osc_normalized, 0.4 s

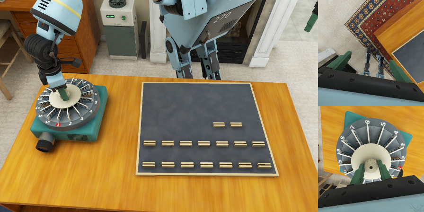R 70 -778 147, -1 1 -100, 99 -13 -1, 39. L 407 145 284, 0 0 -100, 0 -100 0, 110. Base. Camera 736 -804 818, -50 34 -80, 56 83 0

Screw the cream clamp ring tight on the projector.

[0.001, 0.000, -0.002, 0.000, 0.000, 0.000, 0.42, 0.000, 0.000, 0.000, 0.000, 0.000, 0.000, -1.00, 0.000, 0.000, 0.000]
